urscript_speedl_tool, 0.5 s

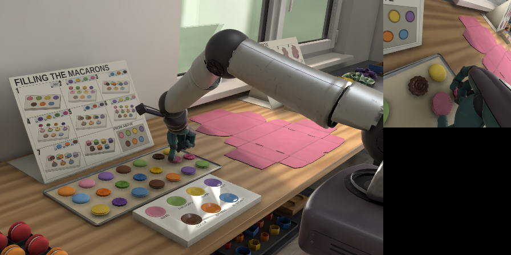R -10 578 1304, 0 100 1, 26 -1 97, 31, tips 15 15 108, 16 79 108, 6 43 74, -10 40 66, -21 39 60. Camera 599, 2 34 94, 100 -7 0

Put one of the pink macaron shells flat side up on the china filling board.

speedl(in_tool([0.000, 0.002, 0.024, 0.00, 0.00, 0.00]), a=5)
rq_move(173)
set_thumb([0.000, 0.000, 0.000])
set_index([0.000, 0.000, 0.000])
set_middle([0.000, 0.000, 0.000])
set_ring([0.000, 0.000, 0.000])
set_little([0.000, 0.000, 0.000])
